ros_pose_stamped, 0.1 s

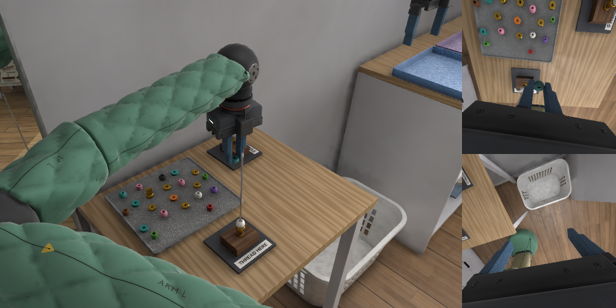R 594 -441 362, 0 0 -100, 0 -100 0, 110. L 660 98 186, 0 0 -100, -6 -100 0, 20. Base. Camera 106 528 712, 64 -49 -60, -60 -80 1
right_pose: {position: {x: 0.5943, y: -0.4406, z: 0.3624}, orientation: {x: -1.000, y: 0.001, z: 0.001, w: 0.001}}
right_gripper: {position: 0.1100}
left_pose: {position: {x: 0.6602, y: 0.0976, z: 0.1860}, orientation: {x: -0.999, y: 0.032, z: -0.002, w: 0.001}}
left_gripper: {position: 0.0200}
base: {forward: 0.0000, left: 0.0000, turn_left: 0.000}

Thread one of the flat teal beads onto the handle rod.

right_pose: {position: {x: 0.5942, y: -0.4407, z: 0.3630}, orientation: {x: -1.000, y: 0.001, z: 0.001, w: 0.001}}
left_pose: {position: {x: 0.6424, y: 0.1070, z: 0.2303}, orientation: {x: -0.999, y: 0.051, z: 0.000, w: 0.000}}
left_gripper: {position: 0.0173}
